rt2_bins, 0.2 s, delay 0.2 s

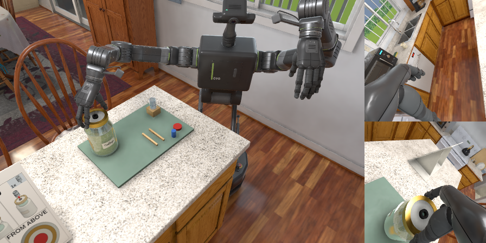R 570 -505 191, -1 -1 -100, 94 -35 -1, 96, tips 15 -12 123, 24 103 125, 6 106 125, -10 40 65, -21 39 58. L 542 188 377, 0 0 -100, -100 0 0, 96, tips 15 12 123, 21 -106 124, 4 -106 125, -13 -107 122, -28 -104 102. Base. Camera 1244 -86 832, -73 -9 -68, -12 99 0

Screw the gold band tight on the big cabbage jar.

0 128 128 128 128 128 128 19 128 123 128 128 136 128 128 129 128 128 128 128 128 128 128 128 128 128 128 128 128 0 128 128 128 128 128 128 128 128 128 128 128 128 128 128 128 128 128 128
